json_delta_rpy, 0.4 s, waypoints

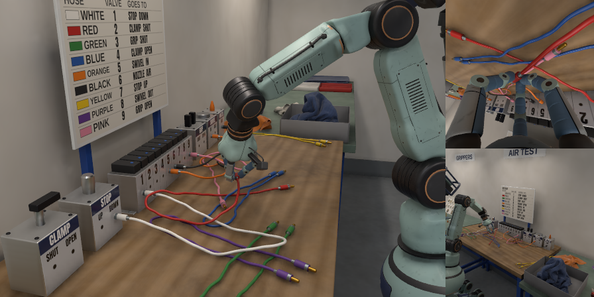R 438 48 76, 21 -42 -88, 91 42 1, 5, tips 0 -17 144, 5 5 145, -5 4 145. Base. Camera 179 999 461, 28 -91 -30, -96 -29 -1

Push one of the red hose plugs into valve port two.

{"arm": {"position": {"x": 65.4, "y": 33.4, "z": 3.0}, "rotation": {"roll": 0.4, "pitch": 0.2, "yaw": 35.8}, "grip": 0.21, "thumb": {"thumb_x": 0.0, "thumb_y": 25.6, "thumb_z": -15.7}, "index": {"index_x": -30.9, "index_y": -20.1, "index_z": -30.9}, "middle": {"middle_x": 31.8, "middle_y": -20.1, "middle_z": -32.9}}, "base": {"forward": 0.2, "left": 0.0, "turn_left": 0.0}}
